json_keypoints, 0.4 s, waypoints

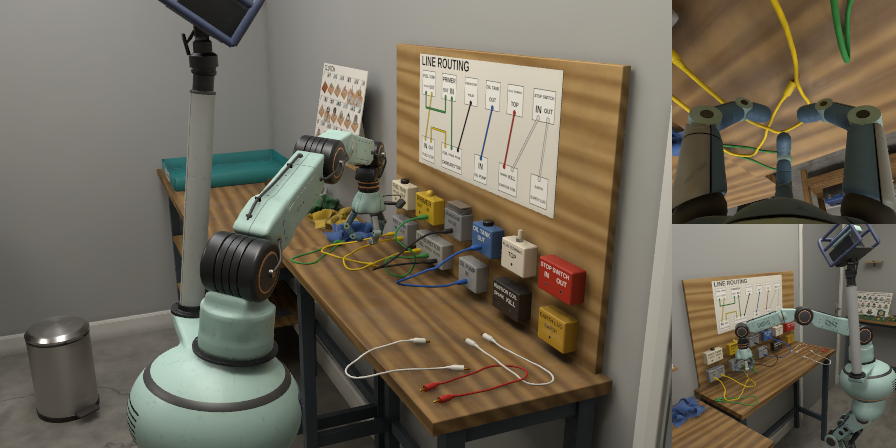R 450 507 73, 0 0 -100, -89 -46 0, 33, tips 0 -25 133, 21 12 133, -21 12 133. Base. Camera -285 -1250 714, 33 90 -29, 94 -35 -2
{"arm": {"points": [450.7, 506.6, 192.9, 473.6, 518.8, 72.8, 426.7, 494.5, 73.0], "thumb": [0.0, -24.6, 133.1], "index": [20.8, 12.5, 132.9], "middle": [-21.3, 12.1, 132.7]}, "base": [0.0, 0.0, 0.000]}

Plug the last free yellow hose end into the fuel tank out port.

{"arm": {"points": [449.9, 503.2, 234.1, 471.1, 511.4, 114.0, 427.6, 495.3, 114.2], "thumb": [0.0, -23.4, 131.9], "index": [18.7, 11.4, 131.8], "middle": [-19.1, 11.0, 131.6]}, "base": [0.0, -0.2, 0.000]}
